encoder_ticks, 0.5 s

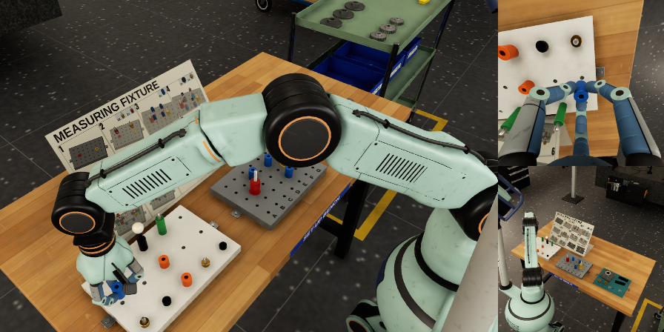R joints -45 52 61 -6 62 -5, 447 459 914, 0 0 -100, 61 79 0, 17, tips 0 -16 146, 14 8 147, -15 9 146. Torso joints 281. Base. Camera 4 610 1619, 45 -57 -69, -78 -63 1
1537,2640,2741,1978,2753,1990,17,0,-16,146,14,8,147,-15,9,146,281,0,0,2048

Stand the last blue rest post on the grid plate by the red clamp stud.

1593,2472,2960,1981,2695,1931,2,0,-9,144,5,3,142,-7,4,142,281,0,0,2048
